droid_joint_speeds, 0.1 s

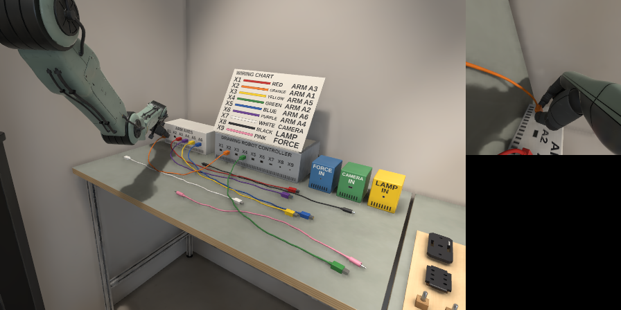R joints -73 41 52 23 -37 -86, 302 809 60, 54 51 -67, -67 75 4, 2, tips 21 41 148, 24 70 150, 8 54 77, -14 51 68. Torso joints 662. Base. Camera 278 -614 493, 24 90 -36, 97 -24 4

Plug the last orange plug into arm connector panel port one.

[0.04, 0.06, -0.14, 0.18, 0.07, -0.19, 1.00, 0.001, 0.016, -0.010, 0.004, -0.012, -0.010, 0.000, 0.000, 0.000, 0.000, 0.000, 0.000, 0.000, 0.000, 0.000, 0.00]
